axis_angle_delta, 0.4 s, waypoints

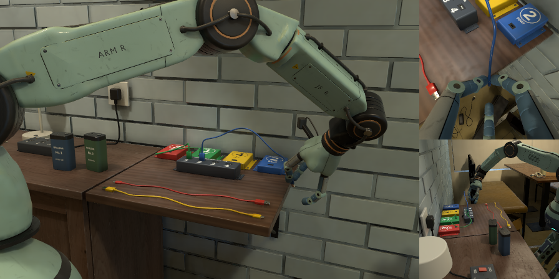R 444 -425 834, 45 49 -75, 39 -86 -33, 37, tips 0 -10 147, 10 5 148, -50 29 147. Base. Camera -418 -411 1159, 94 22 -26, 23 -97 1

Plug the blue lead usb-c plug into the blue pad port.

position: -1.1 1.4 -0.8; rotation: 0.74 -0.68 -0.04 13.0; gripper: 3.4; thumb: 0.0 0.2 0.0; index: -0.3 -0.3 -0.2; middle: 0.0 0.0 0.0
base: -0.1 0.0 0.0
